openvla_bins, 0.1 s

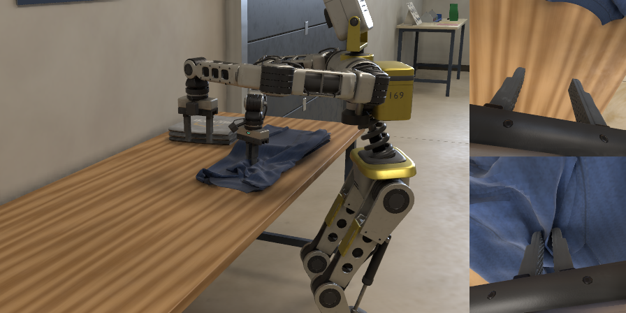R 59 15 2121, -4 95 31, -73 -23 64, 13. L -108 -57 1808, 1 96 29, 90 11 -41, 60. Base. Camera 1457, -1 -96 -29

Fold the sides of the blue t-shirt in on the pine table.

127 127 130 128 128 128 55 128 128 128 128 128 128 139 128 128 128
